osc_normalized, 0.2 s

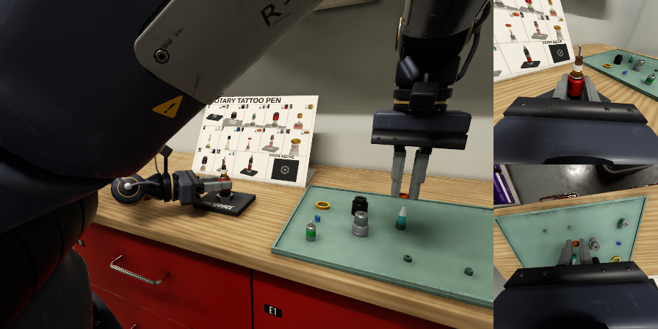R 447 -477 132, -1 1 -100, 5 100 0, 13. L 542 -99 61, 73 -68 -9, -68 -73 0, 29. Base. Camera 16 -403 288, 87 40 -29, 41 -91 -3

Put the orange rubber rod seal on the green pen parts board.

[-0.041, -0.173, -0.169, -0.005, -0.011, 0.007, 0.80, 0.000, 0.000, 0.000, 0.000, 0.000, 0.000, 1.00, 0.000, 0.000, 0.000]
